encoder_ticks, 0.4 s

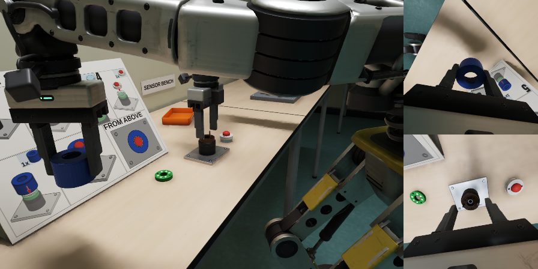R joints 85 38 -90 112 -95 88 -73, 395 -120 76, 0 0 -100, -54 -84 0, 64. L joints 88 19 -73 43 76 -100 106, 608 208 146, 0 0 -100, 99 -11 0, 55. Torso joints 302. Base. Camera 429 561 320, -3 -93 -35, -100 4 -3
3018,2484,1020,3322,970,3051,1214,64,3047,2262,1223,2537,2915,914,3258,55,302,0,0,2048

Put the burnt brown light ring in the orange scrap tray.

2999,2482,1008,3314,948,3035,1210,64,3048,2262,1223,2537,2915,913,3258,46,302,0,0,2048
